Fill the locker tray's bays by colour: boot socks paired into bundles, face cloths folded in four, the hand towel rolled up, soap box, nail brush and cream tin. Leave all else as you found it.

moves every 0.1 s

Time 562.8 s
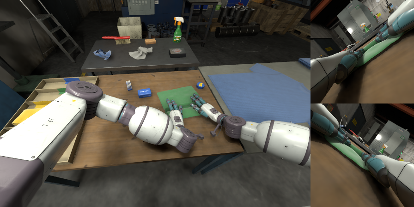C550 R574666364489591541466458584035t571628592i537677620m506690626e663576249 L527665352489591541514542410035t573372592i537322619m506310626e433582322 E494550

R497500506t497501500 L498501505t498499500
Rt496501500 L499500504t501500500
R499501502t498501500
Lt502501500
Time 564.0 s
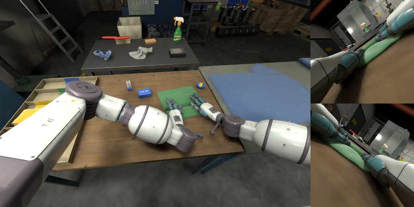C551 R574666364489591541467458584034t568629592i537677620m506690626e663576249 L527665352489591541513542410035t572372592i537322619m506310626e432582321 E494550

R505500486t498501500 L504501486e505503499
R505500484t496501500 L504501484e505504499
R505500484t498501500 L503501483499500500500e504505499
R504501484t498501500 L503501483e504505499
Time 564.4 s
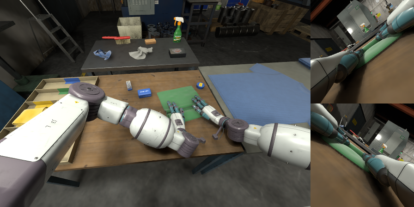C550 R576666358489591541467458584033t566630591i537677620m506690626e665573245 L528666346489591540513542410035t572372592i537322619m506310626e434584321 E494550

R503500483 L503500484500500500500e505505498
R504500483t501499500 L505500484e506505498
R505501485t502499500 L506501484e507506498
R504501488 L505501487e506506499
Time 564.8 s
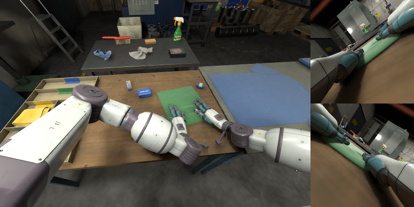C550 R577666352489591541467458584033t566630591i537677620m506690626e667569243 L530666339489591541513542410035t572372592i537322619m506310626e437586321 E494550

R503500492500501500500t502499500 L504501490e505504499
R502500495 L502501495t501500500
hold
Rt499500501
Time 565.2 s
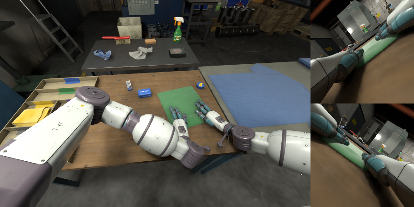C550 R578666349489590541467458585034t568629591i537677620m506690626e667567241 L531666337489591541513542410035t573372592i537322619m506310626e438587320 E494550

Rt498500501
hold
R500498500t499500500 L500498500t499500501
R501496499499500499500 L499495499499500500500
R501490499t499501500 L499490499
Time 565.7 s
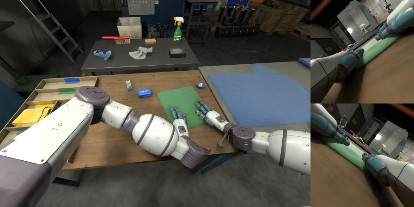C551 R578665349489591541467458585034t566629592i537677620m506690626e667566241 L531665336489591540513541410036t573372592i537322619m506310626e438587320 E494550

R500484498498499499500t504500500 L499483499498501499500t501501500
R500477499497500499500t505499500 L499477499497500499500t501500500e493487505
R501473501495501499500 L499473501495499498500t499499500e491485505
R503469504492503499500t502499500 L496469503493497497500e486485504
